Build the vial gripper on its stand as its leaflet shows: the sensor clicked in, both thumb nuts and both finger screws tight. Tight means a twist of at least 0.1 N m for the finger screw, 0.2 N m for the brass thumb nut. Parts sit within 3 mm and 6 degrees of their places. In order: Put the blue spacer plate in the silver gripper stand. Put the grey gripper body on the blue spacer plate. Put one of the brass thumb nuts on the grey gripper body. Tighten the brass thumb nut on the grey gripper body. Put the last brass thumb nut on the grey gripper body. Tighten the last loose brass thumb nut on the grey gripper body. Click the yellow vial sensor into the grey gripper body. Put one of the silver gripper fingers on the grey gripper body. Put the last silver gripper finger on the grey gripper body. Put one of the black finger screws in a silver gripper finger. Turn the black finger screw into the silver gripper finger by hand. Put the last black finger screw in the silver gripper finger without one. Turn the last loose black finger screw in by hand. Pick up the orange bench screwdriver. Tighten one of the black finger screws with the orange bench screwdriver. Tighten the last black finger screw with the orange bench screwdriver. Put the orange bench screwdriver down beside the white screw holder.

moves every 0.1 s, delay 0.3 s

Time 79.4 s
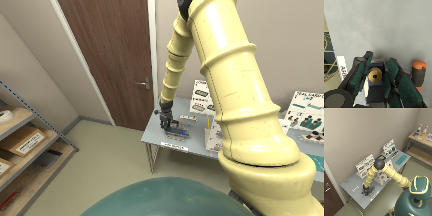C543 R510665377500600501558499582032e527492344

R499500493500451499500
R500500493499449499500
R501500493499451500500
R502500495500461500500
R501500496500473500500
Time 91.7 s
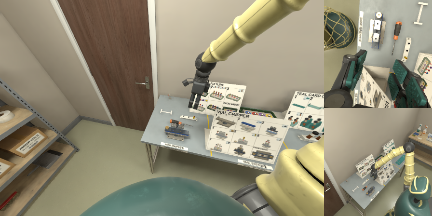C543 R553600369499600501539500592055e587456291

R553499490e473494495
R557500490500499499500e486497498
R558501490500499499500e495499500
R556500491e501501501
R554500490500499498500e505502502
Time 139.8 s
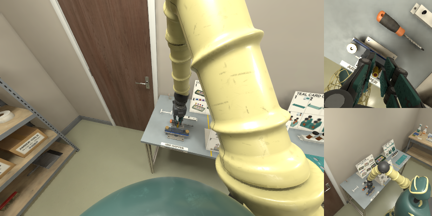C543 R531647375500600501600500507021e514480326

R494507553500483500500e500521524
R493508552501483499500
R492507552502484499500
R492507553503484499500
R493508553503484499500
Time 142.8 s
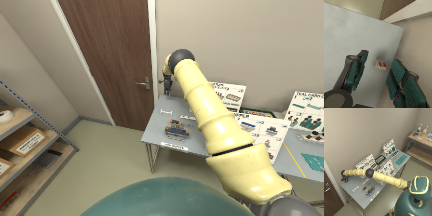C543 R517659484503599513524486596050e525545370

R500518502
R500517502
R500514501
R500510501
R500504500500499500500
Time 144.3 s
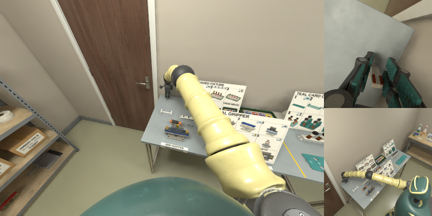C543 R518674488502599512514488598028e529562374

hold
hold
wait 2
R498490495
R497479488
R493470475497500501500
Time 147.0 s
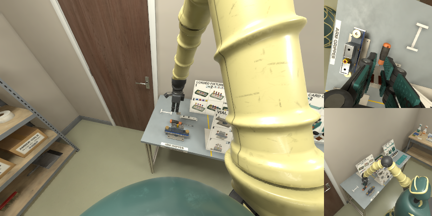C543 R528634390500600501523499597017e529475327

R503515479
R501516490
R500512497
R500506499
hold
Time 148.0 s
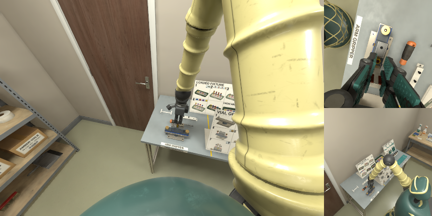C543 R531640371500600500523500597017e533472324

R503501500502501507500
R503502499502500506500
R501502499
R499502500500500501500
R499501500
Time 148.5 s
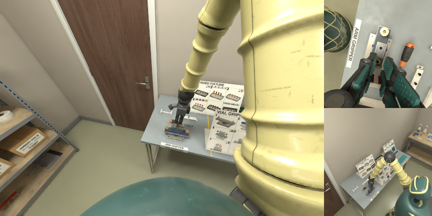C543 R532641371492600502524500597017e543472325

R501501500500500499500
R501502500499500497500
R498503500499500496500
R496503500499500495500
R496504500499500495500
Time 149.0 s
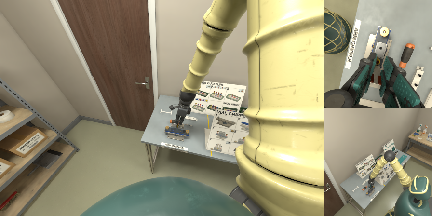C543 R532642371491600502524500597017e548472327

R498504500499500496500
R499504500499500498500
R500500500500500500500
hold
hold
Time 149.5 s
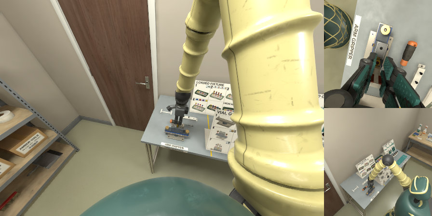C543 R531643371500600500524500597017e534474326

hold
hold
hold
R499500499499500499500
R498501499
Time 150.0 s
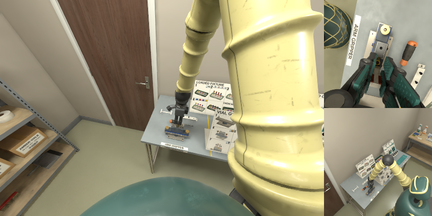C543 R531643371500600500524500597017e533473326

hold
R498500500
hold
hold
hold
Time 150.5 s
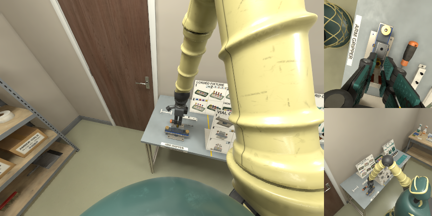C543 R531643371501600500524500597017e531474326

R499500499
hold
R500500498
hold
R501500499
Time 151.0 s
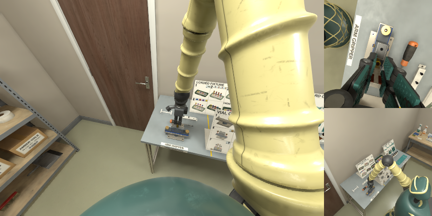C543 R531643371501600500524500597017e531474326

hold
R501499500
hold
R500500501
hold
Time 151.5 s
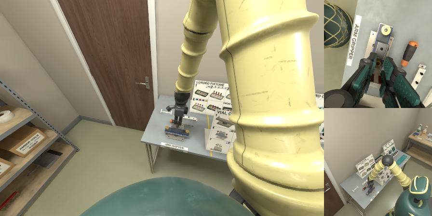C543 R531643370500600500524500597017e532474326

R499500500
hold
R499499499
hold
R500500499
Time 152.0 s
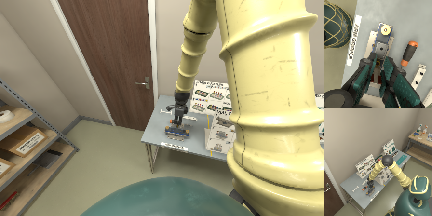C543 R531643371501600499524500597017e532474326

R500501499
R500502500
R500502500
hold
hold
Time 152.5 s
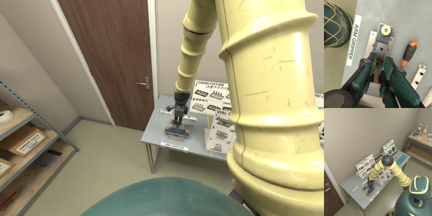C543 R531643371501600500524500597017e532474326

R500500499500500500515
R500500499500500500511
hold
R499500500
R499499500
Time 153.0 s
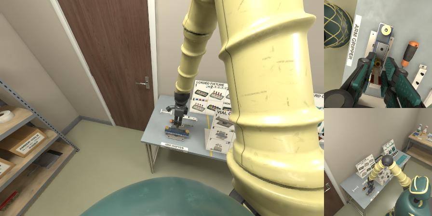C543 R531644370501600499524500597030e532474326

R500491500
R500481500
R500468500
R499460499500500500522
R499458499
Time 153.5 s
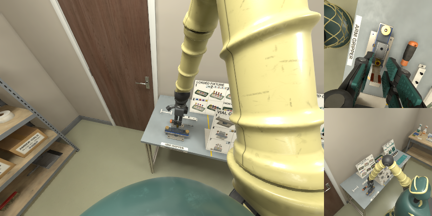C543 R531642370501600499524500597028e532473325

R499460500e497481466
R500467500
R500474500
R500483500
R500489501
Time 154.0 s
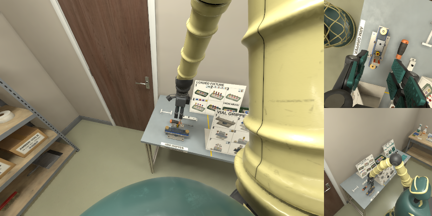C543 R531621371500600500524500597050e532462308

R500495501
hold
hold
hold
B500500497
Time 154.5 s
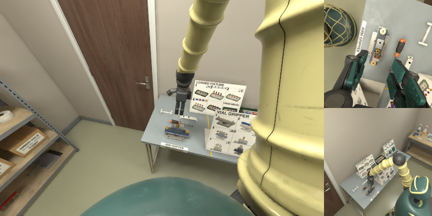C543 R531614371500600500524500597050e532459301

B500500485
B500500469
R502499499 B500500454
B500500441
R502500499500501500500 B500500433
B500500432
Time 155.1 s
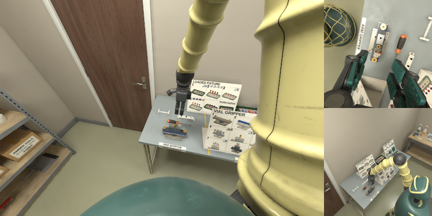C543 R531614371501600500524500597050e533459301

B500500436
B500500443
B500500455
R498499500 B500500472
B500500488
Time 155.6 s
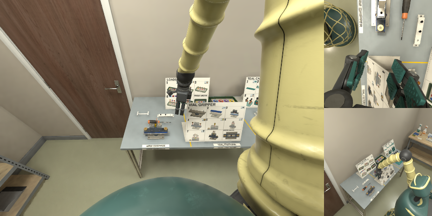C543 R531614371501600499525500597050e532459301

R497500500
hold
R499500500500499500500
hold
hold
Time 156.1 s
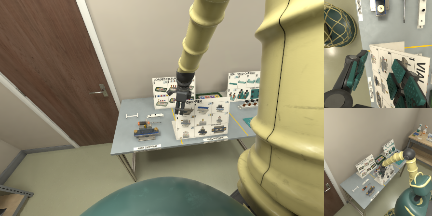C543 R531614371501600500525500597050e532459301

R510498502500500500506
R522497505500501500500
R535495508500502500500
R544494511500502500500
R549493512500502500500e528499505
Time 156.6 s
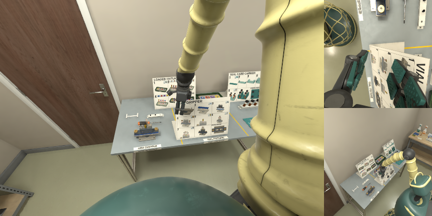C543 R532614371501600500524500597050e534458301

R551493512e528500505
R551494512501502499500e528501505
R552495512e528502506
R553496512500502499500e528503507
R554497512500503500500e528505508
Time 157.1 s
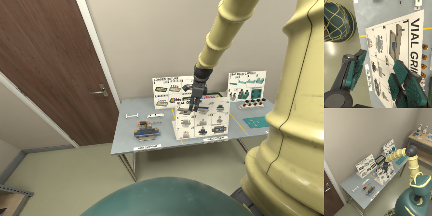C543 R555611377500600499527501596056e549458304

R553499512500503499500e528506508
R552499512500503499500e528507509
R552499513500503499500e527508509
R551500512500503499500e526509509
R551500512500503499500e527510509
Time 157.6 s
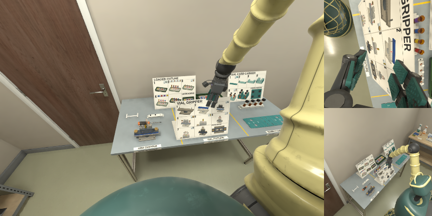C543 R584609383499600500531500595056e566460307

R552500512500503499500e527510509
R552500513500503499500e527512510
R551501515501502499500e527514510
R549503518501502499500e527517513
R547505522500503499500e526520517
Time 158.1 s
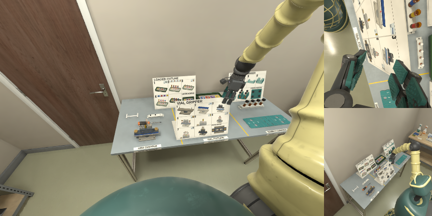C543 R612609390499600499536501593056e582465312

R545507527e525524521
R542510531500502500500e523527524
R539515533501502500500
R534520533501502499500
R522531529
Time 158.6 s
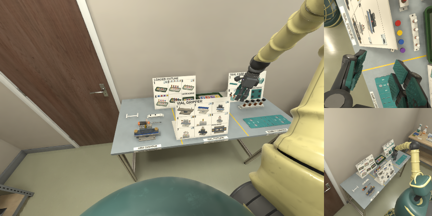C543 R639611401500600499540501591056e597475320

R508541524
R495548516
R487549510
R485546506
R488541504e498523518
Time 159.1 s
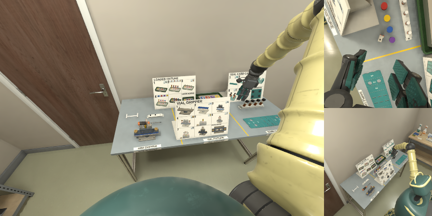C543 R654625417500600499543501590056e607493334

R493535502e500520515
R497528500
R498518500
R499511499
R499504500
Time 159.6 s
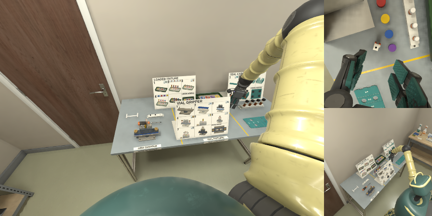C543 R649649421500600499543501590056e608507345

R498501499
hold
hold
hold
hold
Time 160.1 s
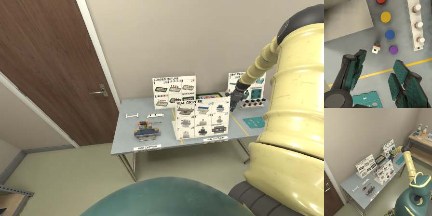C543 R649655421500600500543500590056e609511347

hold
R499498499
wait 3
R496509498500500500476
R492519497
R491526496500501500500
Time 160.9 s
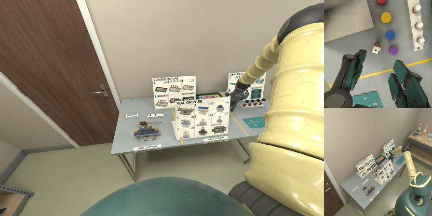C543 R649655421500600500543500590056e609510347

R493528497
R496527498
R498524499
R499517499
R500510499
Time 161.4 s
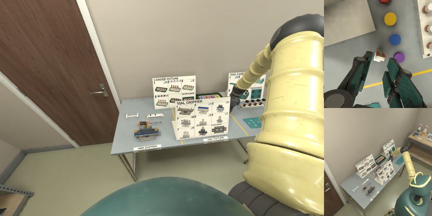C543 R645667419500600500544500590032e609516350

R499504500
hold
R499499500
R499499499500500500496
hold
